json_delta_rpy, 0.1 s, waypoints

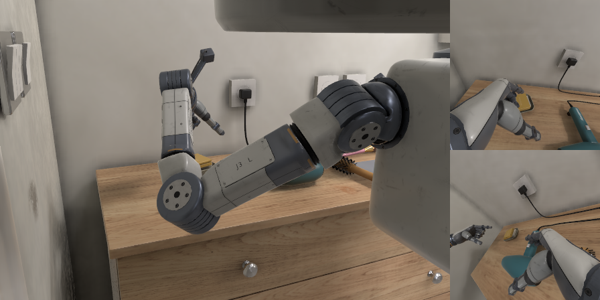R 440 -45 976, -23 92 -31, 97 20 -12, 96, tips 15 -12 123, 21 106 124, 4 106 125, -13 107 122, -28 104 102. L 502 252 1010, 22 -67 -71, -95 -31 -1, 63, tips 15 6 125, 15 -100 126, 6 -43 74, -10 -40 66, -21 -39 59. Camera -370 541 1234, 89 -35 -30, -36 -93 0

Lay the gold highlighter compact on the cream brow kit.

{"done": true}
